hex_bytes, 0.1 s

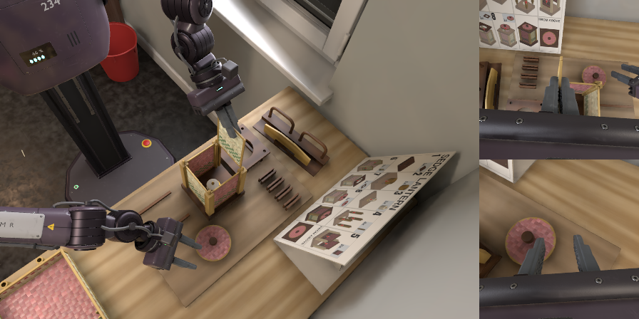R -54 858 169, 69 70 -15, -21 0 -98, 39. L 32 640 402, 44 74 -52, -76 0 -64, 3. Base. Camera 943, 6 89 46, 100 -7 0

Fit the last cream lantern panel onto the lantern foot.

800800800800800800A517E7805815800800800FFF800800800
